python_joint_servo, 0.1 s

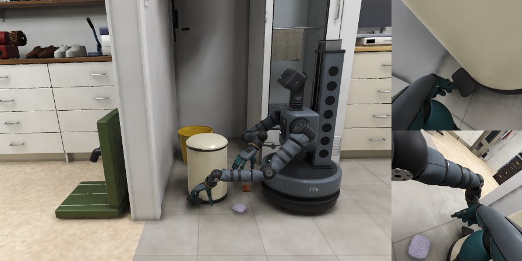R joints 53 10 -79 124 18 -93 56, 337 106 227, 15 4 -99, 78 61 14, 96, tips 15 -13 123, 21 106 124, 4 106 125, -12 107 122, -28 105 102. L joints 41 13 -15 52 45 -61 -41, 574 154 79, 0 -3 -100, -78 62 -1, 95, tips 15 8 124, 21 -102 125, 4 -102 125, -13 -103 122, -28 -101 104. Torso joints 39. Camera 549 1455 898, 4 -95 -30, -100 -3 -3
right.servo_j([0.917, 0.177, -1.371, 2.171, 0.307, -1.623, 0.973])
right.gripper.move(0.096)
right.move_thumb(0.015, -0.013, 0.123)
right.move_index(0.021, 0.106, 0.124)
right.move_middle(0.004, 0.106, 0.125)
right.move_ring(-0.012, 0.107, 0.122)
right.move_little(-0.028, 0.105, 0.102)
left.servo_j([0.707, 0.236, -0.259, 0.909, 0.782, -1.062, -0.724])
left.gripper.move(0.095)
left.move_thumb(0.015, 0.008, 0.124)
left.move_index(0.021, -0.102, 0.125)
left.move_middle(0.004, -0.102, 0.125)
left.move_ring(-0.013, -0.103, 0.122)
left.move_little(-0.028, -0.101, 0.104)
torso.move(0.039)

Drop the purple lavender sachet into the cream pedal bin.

right.servo_j([0.864, 0.195, -1.420, 2.016, 0.299, -1.429, 0.927])
right.move_index(0.021, 0.105, 0.124)
right.move_middle(0.004, 0.107, 0.125)
right.move_little(-0.028, 0.104, 0.102)
left.servo_j([0.742, 0.196, -0.273, 0.823, 0.767, -1.008, -0.743])
left.move_thumb(0.015, 0.008, 0.125)
left.move_index(0.021, -0.102, 0.126)
left.move_middle(0.004, -0.103, 0.125)
left.move_little(-0.028, -0.100, 0.104)
torso.move(0.041)
